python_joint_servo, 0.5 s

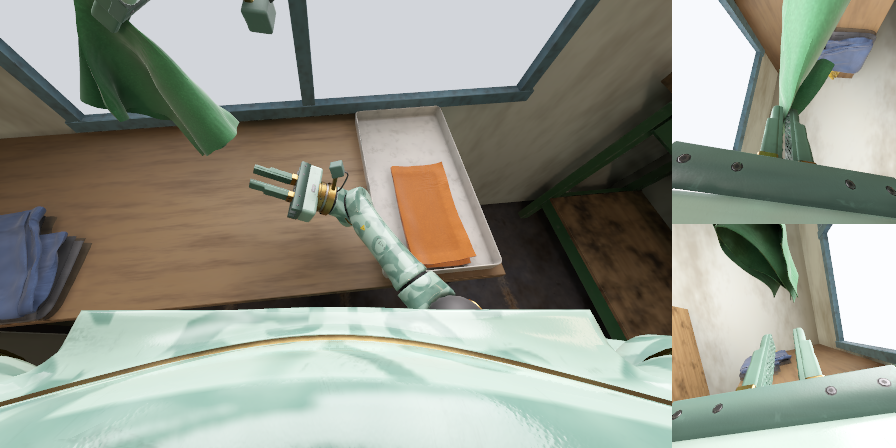R joints 18 -6 -32 73 138 -66 -93, 409 151 989, 10 92 38, 99 -12 2, 23. L joints 148 15 -125 112 158 -139 18, 418 223 1254, 23 78 -58, -96 28 0, 5. Torso joints 370. Base. Head 0 64. Camera 117 0 1385, 44 0 -90, 0 -100 0
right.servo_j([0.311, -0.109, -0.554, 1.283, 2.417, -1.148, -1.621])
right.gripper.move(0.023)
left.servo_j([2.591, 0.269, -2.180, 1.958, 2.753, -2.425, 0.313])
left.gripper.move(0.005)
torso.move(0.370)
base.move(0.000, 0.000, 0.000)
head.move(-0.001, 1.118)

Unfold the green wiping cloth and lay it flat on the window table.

right.servo_j([0.260, -0.099, -0.617, 1.389, 2.461, -0.921, -1.898])
right.gripper.move(0.027)
left.servo_j([2.556, 0.190, -2.240, 1.813, 2.810, -2.429, 0.323])
left.gripper.move(0.004)
